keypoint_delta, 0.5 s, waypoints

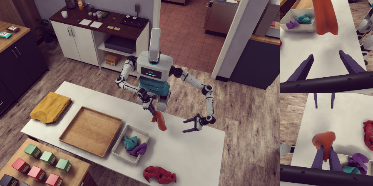R 119 1424 951, 41 90 -16, -37 0 -93, 17. L 398 1553 886, -69 71 14, 20 0 98, 90. Base. Camera 1721, 0 77 64, 100 1 0

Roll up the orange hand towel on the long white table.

R500500500497500494503500507 B500500500
